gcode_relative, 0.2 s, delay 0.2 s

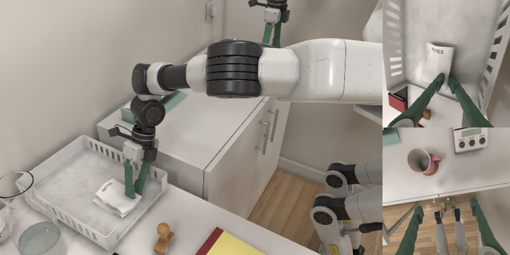R 511 -44 983, 0 0 -100, 0 -100 0, 124. L 642 601 766, 2 35 -94, -5 -94 -35, 10. Camera 170 1058 1469, 42 -68 -60, -85 -52 0

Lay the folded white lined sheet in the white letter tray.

T2 G91 G1 X1.0 Y3.6 Z8.6 A-1.0 B0.4 C0.0 S40.8
